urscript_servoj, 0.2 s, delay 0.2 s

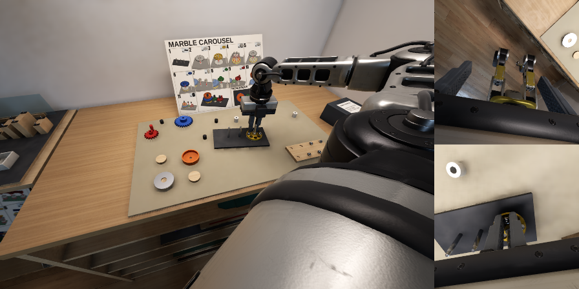R joints 82 95 -94 105 -92 79 52, 324 -487 842, 0 0 -100, -66 -75 0, 11. L joints 121 40 -81 114 125 -105 81, 317 129 1114, 0 0 -100, 0 -100 0, 110. Torso joints 355. Base. Head -46 46. Camera 96 -58 1230, 49 -50 -72, -72 -70 0
servoj([1.4317, 1.6561, -1.6343, 1.8400, -1.6122, 1.3770, 0.9127]) # right
rq_move(229) # right
servoj([2.1107, 0.6927, -1.4116, 1.9823, 2.1731, -1.8369, 1.4069]) # left
rq_move(0) # left
set_torso([0.355])
set_base([0.000, 0.000, 0.0000])
set_head([-0.7975, 0.7978])

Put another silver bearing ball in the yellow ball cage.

servoj([1.4352, 1.6580, -1.6279, 1.8421, -1.6100, 1.3866, 0.9126]) # right
rq_move(195) # right
set_base([0.000, 0.000, 0.0004])
